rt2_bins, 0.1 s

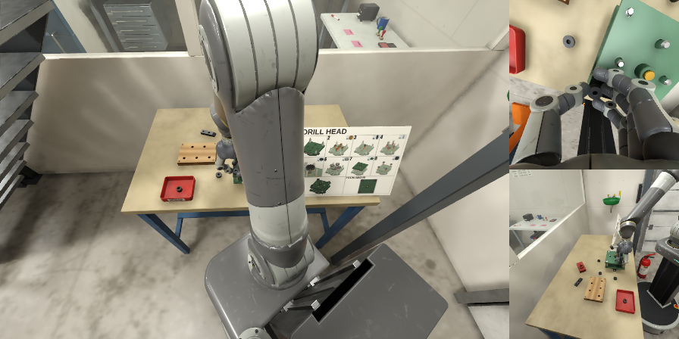R 431 -101 125, 1 0 -100, -28 -96 0, 18, tips 0 -19 175, 30 7 174, 0 22 179, -30 8 175. Base. Head -36 55. Camera 0 114 796, 46 -34 -82, -59 -81 0

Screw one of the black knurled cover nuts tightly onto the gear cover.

0 128 128 128 128 128 90 250 128 127 129 128 128 128 128 128 128 128 128 128 128 128 128 128 128
